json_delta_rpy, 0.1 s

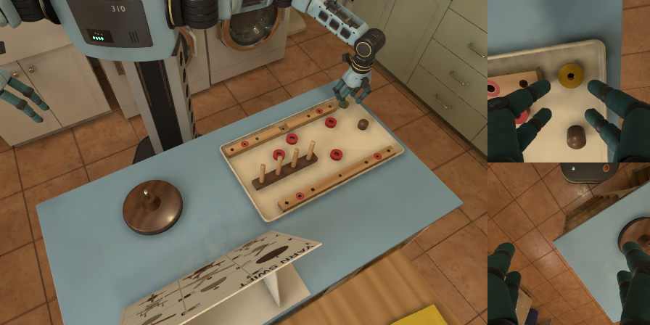R 411 -157 1106, 0 0 -100, 0 100 0, 112, tips 19 -66 131, 19 66 131, -19 66 131, -19 -66 131. L 72 711 854, 0 0 -100, -40 92 0, 38, tips 19 28 131, 19 -27 131, -19 -28 131, -19 27 131. Base. Camera 903 401 1689, -55 -3 -83, -6 100 1

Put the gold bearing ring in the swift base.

{"left": {"position": {"x": -0.4, "y": -0.5, "z": -1.5}, "rotation": {"roll": 0.5, "pitch": 0.0, "yaw": -2.6}, "grip": 0.36}}
